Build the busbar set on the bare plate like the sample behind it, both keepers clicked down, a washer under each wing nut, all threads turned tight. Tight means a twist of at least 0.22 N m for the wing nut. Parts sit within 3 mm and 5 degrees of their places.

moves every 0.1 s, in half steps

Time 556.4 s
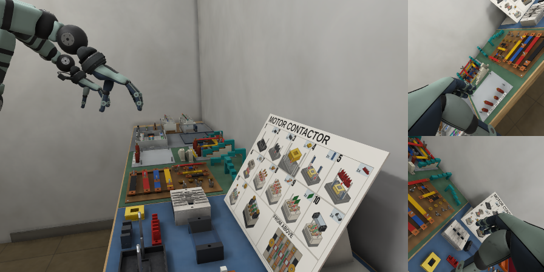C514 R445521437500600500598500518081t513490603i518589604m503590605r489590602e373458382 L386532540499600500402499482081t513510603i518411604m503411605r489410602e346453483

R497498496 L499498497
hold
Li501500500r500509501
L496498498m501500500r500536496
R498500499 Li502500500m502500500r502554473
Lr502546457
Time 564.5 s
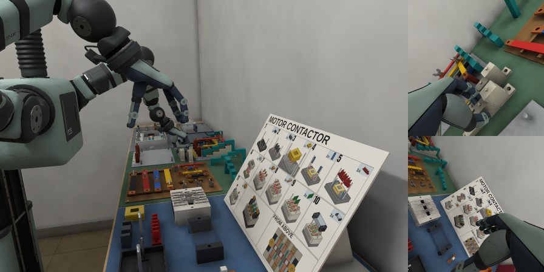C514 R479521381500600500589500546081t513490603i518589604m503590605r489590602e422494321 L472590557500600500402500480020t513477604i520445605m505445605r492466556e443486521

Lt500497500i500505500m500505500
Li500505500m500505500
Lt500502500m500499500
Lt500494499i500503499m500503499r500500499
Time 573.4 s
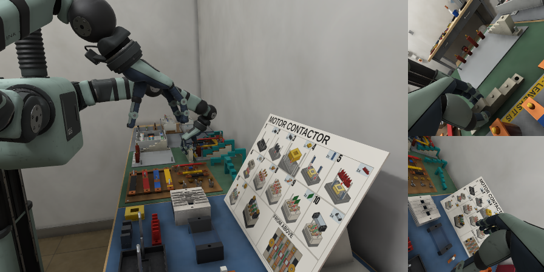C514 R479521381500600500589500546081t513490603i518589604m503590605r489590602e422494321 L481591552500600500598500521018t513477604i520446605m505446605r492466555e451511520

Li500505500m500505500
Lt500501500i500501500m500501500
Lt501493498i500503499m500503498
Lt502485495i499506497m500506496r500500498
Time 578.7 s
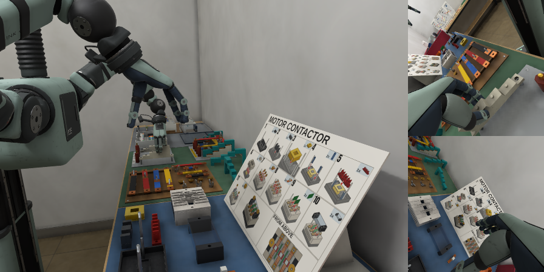C514 R479521381500600500589500546081t513490603i518589604m503590605r489590602e422494321 L449584540499600505481495598013t513474604i520449605m505449605r491464547e424477538

L498508499
L497508501
L497510501
L498508499
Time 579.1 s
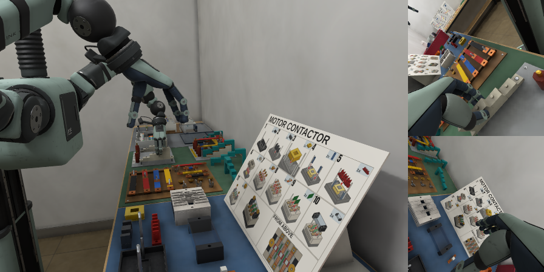C514 R479521381500600500589500546081t513490603i518589604m503590605r489590602e422494321 L449586540499600505481495598013t513474604i520449605m505449605r491464547e425479539

L498508499
L498508499
L498510499
L498510499
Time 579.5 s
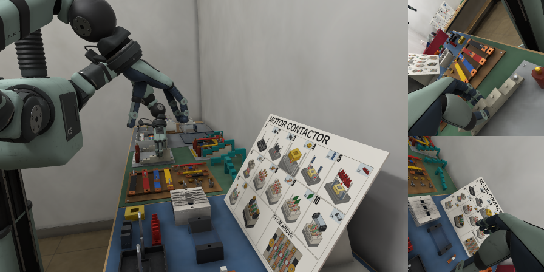C514 R479521381500600500589500546081t513490603i518589604m503590605r489590602e422494321 L449588540499600505481495598013t513474604i520449605m505449605r491464547e425480540

L498508499
L498506499
hold
Lm500508497
L497502501
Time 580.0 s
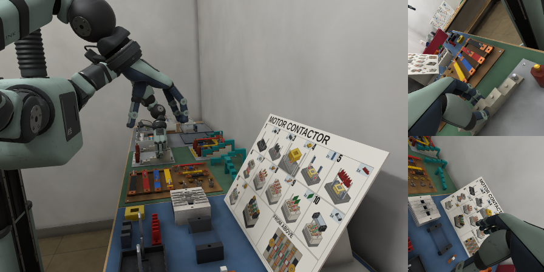C514 R479521381500600500589500546081t513490603i518589604m503590605r489590602e422494321 L449590540499600505481495598013t513474604i519449605m505449605r491464547e426481540

hold
L498498499
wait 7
Lt501484495i499508498m500507498
Lt500493498i500503499m500503499
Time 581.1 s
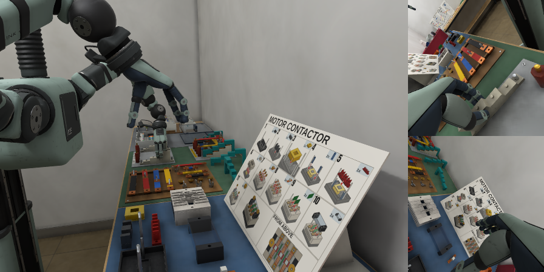C514 R479521381500600500589500546081t513490603i518589604m503590605r489590602e422494321 L449589540499600505481495598013t513474604i520449605m505449605r491464547e426481540

Lt500501500i500500499m500500499
Li500499500m500499500
Lt500501500
Li500499500m500499500
Lt500502500i500498500m500498500
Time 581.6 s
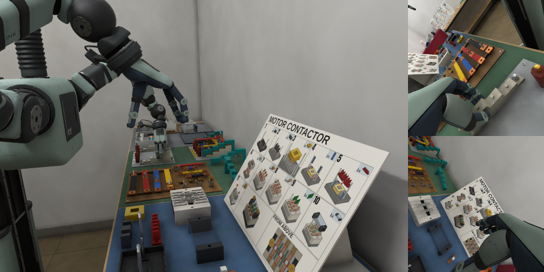C514 R479521381500600500589500546081t513490603i518589604m503590605r489590602e422494321 L449589540499600505481495598017t513477604i520447605m505447605r491464547e426481540

Lt500504500i500496500m500496500
hold
Lt500502500i500497500m500496500r500501502
L498498499i500498500r500501504
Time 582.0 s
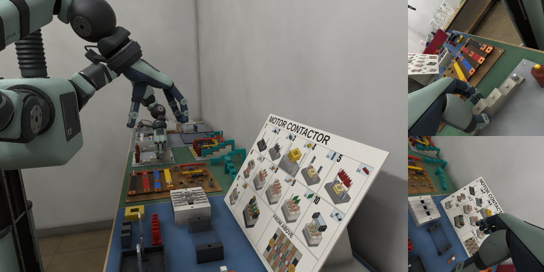C514 R479521381500600500589500546081t513490603i518589604m503590605r489590602e422494321 L449589540499600505481495598025t513480604i520443605m505443605r491465548e426481540

L497482501500498500500r500501504
L498460499500496500500i500499500r500501505
L513444482501478498500i500499500r501501504
L532436455499454497500r501501504
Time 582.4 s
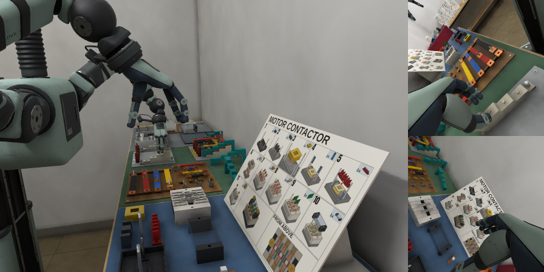C514 R479521381500600500589500546081t513490603i518589604m503590605r489590602e422494321 L451581538499600505469495595026t513480604i520442605m505442605r492466554e423475538

L549448435500440496500
L559470422500438496500r500500501
L566488416497438496500
L569496415497438496500
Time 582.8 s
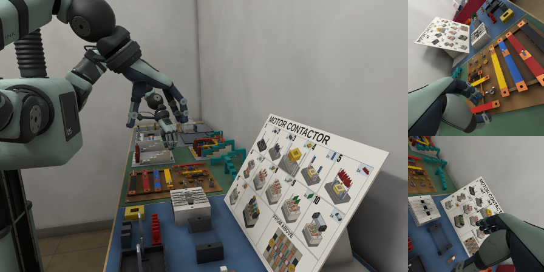C514 R479521381500600500589500546081t513490603i518589604m503590605r489590602e422494321 L464575521499600505430496572026t513480604i520442605m505442605r492466555e420466529

L568500413498436495500
L566500412496436494500
L565498414496438494500
L567498415495436496500
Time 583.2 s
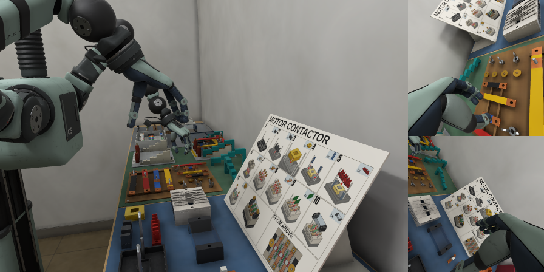C514 R479521381500600500589500546081t513490603i518589604m503590605r489590602e422494321 L478576503501600504406499533026t513480604i520442605m505442605r492466555e428464513

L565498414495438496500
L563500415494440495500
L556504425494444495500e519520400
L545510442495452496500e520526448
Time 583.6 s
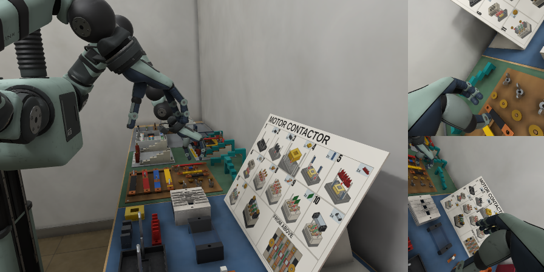C514 R479522380500600501589500546081t513490603i518589604m503590605r489590602e422494321 L492576486503600502400503493026t513480604i520442605m505442605r492466555e434465486

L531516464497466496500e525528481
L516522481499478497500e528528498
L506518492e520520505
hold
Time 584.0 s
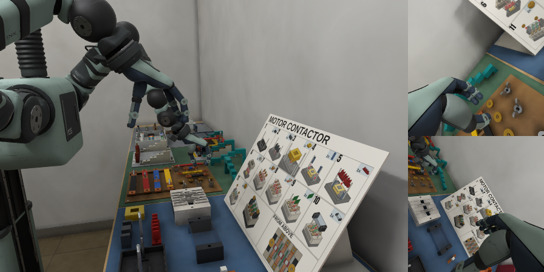C514 R479522381500600500589500546081t513490603i518589604m503590605r489590602e422493321 L495580481504600502402504479026t513480604i520442605m505442605r492466555e439470484

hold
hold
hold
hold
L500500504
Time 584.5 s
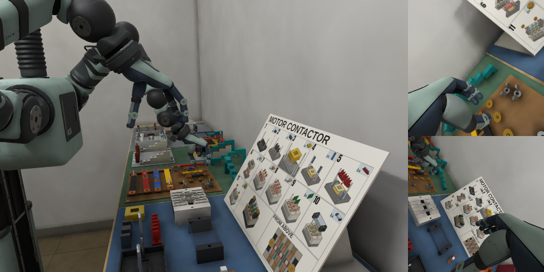C514 R479521381500600500589500546081t513490603i518589604m503590605r489590602e422494321 L495580481504600502402505480026t513480604i520442605m505442605r492466555e439471484

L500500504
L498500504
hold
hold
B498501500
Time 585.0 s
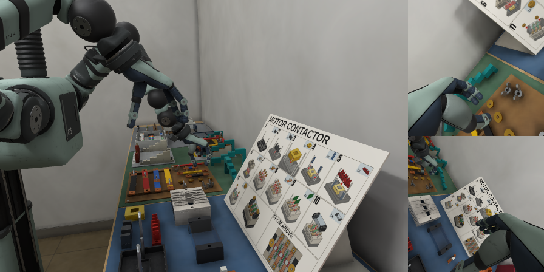C514 R479522381500600500589500546081t513490603i518589604m503590605r489590602e422494321 L495580482504600502402504479026t513480604i520442605m505442605r492466555e439471485

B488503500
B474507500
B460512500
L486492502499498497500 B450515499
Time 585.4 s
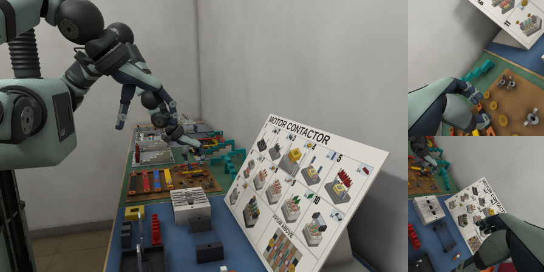C514 R470522382499600501589500546081t513490603i518589604m503590605r489590602e412494322 L487581483504600502402504480026t513480604i520442605m505442605r492466555e428470486

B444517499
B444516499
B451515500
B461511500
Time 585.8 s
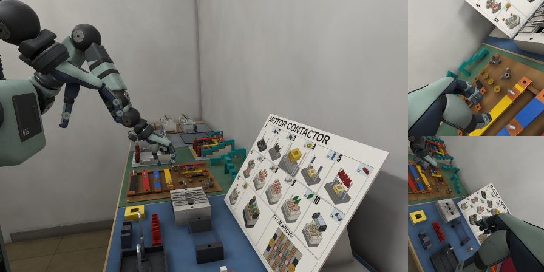C514 R443521384501600500589499546081t513490603i518589604m503590605r489590602e388494325 L460580485505600502402505479026t513480604i520442605m505442605r492466555e405471488

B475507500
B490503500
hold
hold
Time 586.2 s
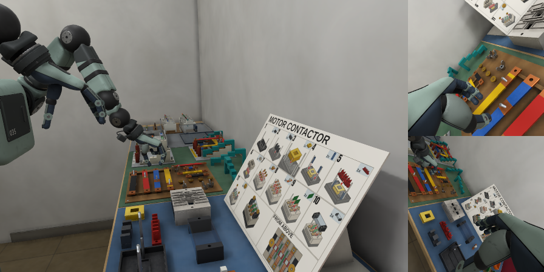C514 R437521385500600500589500546081t513490603i518589604m503590605r489590602e381494326 L454580486505600502402505479026t513480604i520442605m505442605r492466555e398471489

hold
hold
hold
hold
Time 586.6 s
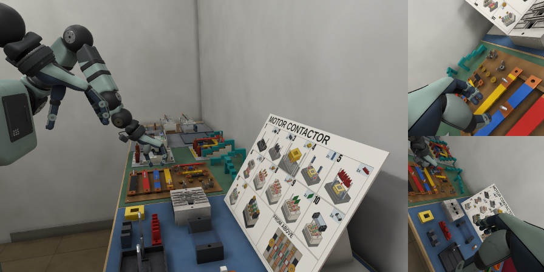C514 R438521385500600500589500546081t513490603i518589604m503590605r489590602e381494325 L455580486504600502402505479026t513480604i520442605m505442605r492466555e398471489

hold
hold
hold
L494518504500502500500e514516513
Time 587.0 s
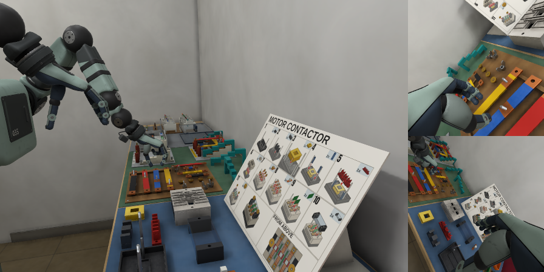C514 R438522385500600500589500546081t513490603i518589604m503590605r489590602e381494325 L455580486504600502402505479026t513480604i520442605m505442605r492466555e398471489

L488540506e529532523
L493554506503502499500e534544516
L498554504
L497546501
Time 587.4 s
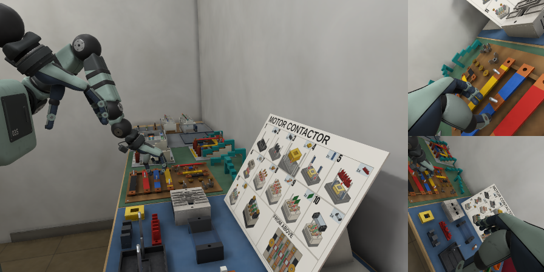C514 R438522385500600500589500546081t513490603i518589604m503590605r489590602e381494325 L454591487504600503402505481026t513480604i520442605m505442605r492466555e405479492

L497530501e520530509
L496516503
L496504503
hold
